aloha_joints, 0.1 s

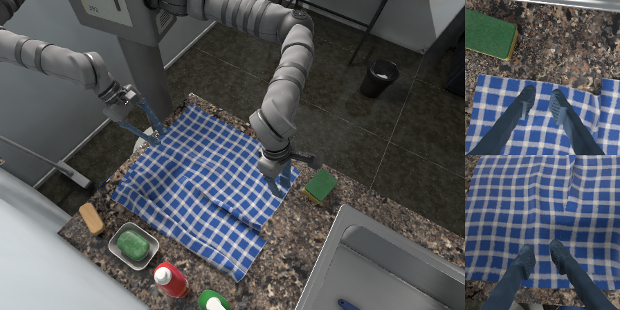R joints 91 -7 -95 88 -109 56 -5, 402 321 87, 2 61 -80, 100 -3 0, 22. L joints 110 90 -106 89 -141 107 39, 425 713 90, 8 29 -95, 96 -27 0, 20. Camera 744 660 774, -46 -14 -87, -36 93 4
[1.914, 1.565, -1.857, 1.562, -2.465, 1.871, 0.688, 0.16, 1.595, -0.130, -1.653, 1.540, -1.909, 0.982, -0.088, 0.18]

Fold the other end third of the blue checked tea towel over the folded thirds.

[1.937, 1.690, -1.880, 1.621, -2.444, 1.867, 0.605, 0.16, 1.555, -0.160, -1.671, 1.716, -2.080, 0.920, 0.114, 0.18]
